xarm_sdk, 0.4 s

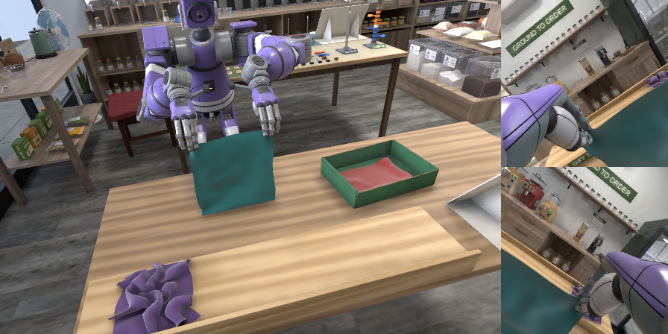R 731 -104 240, 45 0 -89, 89 0 45, 0, tips 15 39 125, 20 51 126, 5 49 126, -13 47 121. L 727 105 240, 45 0 -89, -89 0 -45, 0, tips 14 -40 125, 20 -51 126, 4 -48 126, -13 -47 122. Base. Camera 1483 -79 658, -81 14 -57, 22 97 -7
right.set_servo_cartesian([731.0, -104.2, 240.2, 153.3, 0.3, 90.1])
right.set_gripper_position(0)
right.move_thumb(14.9, 39.1, 125.1)
right.move_index(20.2, 50.7, 125.7)
right.move_middle(5.0, 48.8, 126.0)
right.move_ring(-12.9, 47.1, 121.2)
left.set_servo_cartesian([726.8, 105.2, 239.6, -153.0, -0.1, -89.8])
left.set_gripper_position(0)
left.move_thumb(13.6, -39.9, 124.6)
left.move_index(20.4, -51.5, 125.7)
left.move_middle(4.0, -47.9, 125.6)
left.move_ring(-12.8, -47.4, 121.8)
base.move(0.0, 0.0, 0.0)

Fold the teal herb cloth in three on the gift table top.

right.set_servo_cartesian([731.2, -104.3, 240.0, 153.1, 0.0, 90.1])
right.move_thumb(17.3, 59.1, 117.7)
right.move_index(19.5, 37.9, 120.8)
right.move_middle(4.8, 42.4, 122.9)
right.move_ring(-12.9, 47.3, 121.6)
left.set_servo_cartesian([726.2, 105.3, 239.4, -152.9, -0.1, -89.8])
left.move_thumb(17.1, -58.8, 117.4)
left.move_index(19.6, -37.8, 120.3)
left.move_middle(4.6, -42.0, 122.5)
left.move_ring(-12.8, -48.1, 121.6)
